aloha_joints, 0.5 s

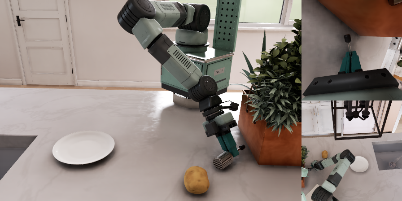R joints -5 80 48 117 19 -27 -5, 278 388 24, 6 64 -77, 4 77 64, 7. Camera 935 723 504, -62 -68 -40, -74 67 1
[-0.079, 1.401, 0.832, 2.042, 0.327, -0.467, -0.084, 0.08]

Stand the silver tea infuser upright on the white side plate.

[-0.076, 1.398, 0.832, 2.048, 0.326, -0.469, -0.083, 0.00]
